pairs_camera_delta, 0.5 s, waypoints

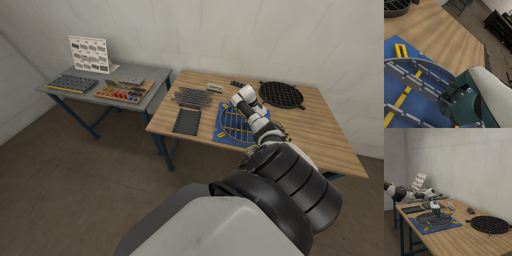R 412 -61 834, 5 62 78, 96 18 -21, 0, tips 15 39 124, 24 53 125, 6 53 125, -10 42 56, -22 42 51. Base. Head -38 52. Camera 698, 0 -61 -79

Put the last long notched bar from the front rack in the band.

position x=+0 y=+7 z=+9 rotation rx=+0.1 ry=+0.1 rz=-0.3 thumb thumb_x=+2 thumb_y=+12 thumb_z=-4 index index_x=-2 index_y=-7 index_z=-3 middle middle_x=-1 middle_y=-6 middle_z=-3 ring ring_x=+0 ring_y=+0 ring_z=+0 little little_x=+1 little_y=-1 little_z=+1 | base forward=+0 left=+0 turn_left=+0.0
